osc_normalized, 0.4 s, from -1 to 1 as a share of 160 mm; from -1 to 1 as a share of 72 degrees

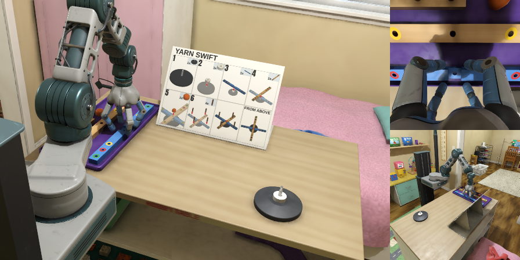R 573 95 40, 0 0 -100, 69 -72 0, 64, tips 0 -41 158, 41 0 158, 0 41 157, -41 0 158. Base. Camera -529 -485 773, 82 24 -51, 32 -95 7

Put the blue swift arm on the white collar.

[0.002, 0.020, -0.019, 0.000, 0.000, 0.000, 0.20, 0.000, 0.000, 0.000, 0.000, 0.000, 0.000, 0.000, 0.000, 0.000, 0.000, 0.000, 0.000, 0.000, 0.000, 0.000]
